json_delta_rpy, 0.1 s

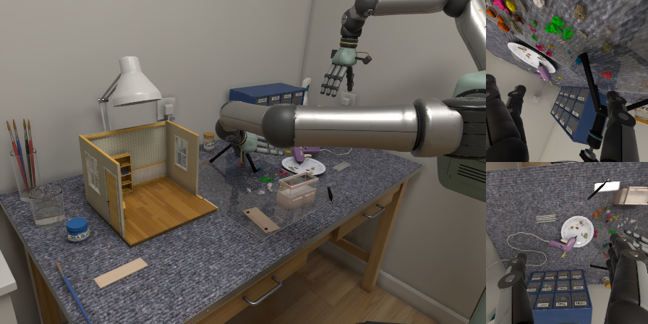R 565 -145 336, 0 0 -100, 0 100 0, 126, tips 0 -75 145, 23 74 147, 0 74 147, -23 74 147. L 707 116 97, 16 -80 -58, 85 41 -33, 126, tips 0 75 145, 23 -103 129, 0 -74 147, -23 -103 129. Camera -62 988 573, 63 -66 -41, -70 -71 8

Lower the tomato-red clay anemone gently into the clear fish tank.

{"left": {"position": {"x": 1.7, "y": -2.4, "z": -4.0}, "rotation": {"roll": -0.1, "pitch": 0.1, "yaw": -1.0}}}
